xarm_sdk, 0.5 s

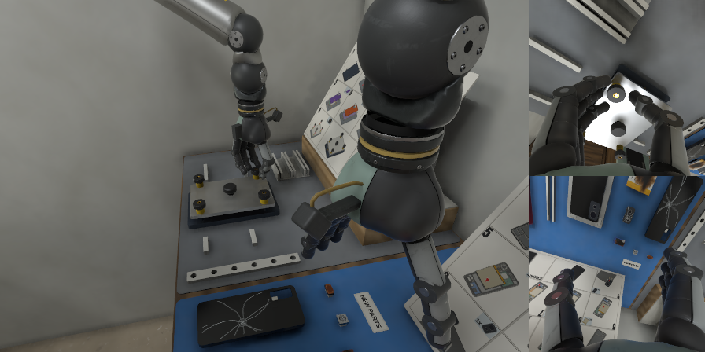R 398 -220 193, 0 0 -100, 0 100 0, 126, tips 0 -75 145, 23 74 147, 0 74 147, -23 74 147. L 541 236 65, 0 0 -100, 10 -99 0, 37, tips 0 27 144, 23 -17 145, 0 -28 147, -23 -17 144. Base. Camera 188 -349 464, 46 71 -53, 82 -57 -5
right.set_servo_cartesian([397.9, -220.0, 193.2, 180.0, -0.1, 180.0])
right.set_gripper_position(850)
right.move_thumb(0.0, -75.3, 145.1)
right.move_index(23.0, 73.7, 146.7)
right.move_middle(0.0, 73.7, 146.7)
right.move_ring(-23.0, 73.7, 146.7)
left.set_servo_cartesian([540.6, 235.6, 64.7, 180.0, 0.1, 5.9])
left.set_gripper_position(248)
left.move_thumb(0.0, 26.7, 144.3)
left.move_index(23.0, -16.9, 144.6)
left.move_middle(0.0, -27.7, 146.8)
left.move_ring(-23.0, -17.5, 144.2)
base.move(0.0, 0.0, 0.0)

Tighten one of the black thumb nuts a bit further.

right.set_servo_cartesian([398.0, -220.1, 193.1, 180.0, -0.1, 180.0])
right.move_index(23.0, 73.6, 146.8)
right.move_middle(0.0, 73.6, 146.8)
right.move_ring(-23.0, 73.6, 146.8)
left.set_servo_cartesian([541.6, 237.6, 69.8, 180.0, 0.1, 5.9])
left.set_gripper_position(258)
left.move_thumb(0.0, 28.7, 145.3)
left.move_index(23.0, -26.0, 146.2)
left.move_middle(0.0, -27.2, 146.8)
left.move_ring(-23.0, -26.5, 146.2)
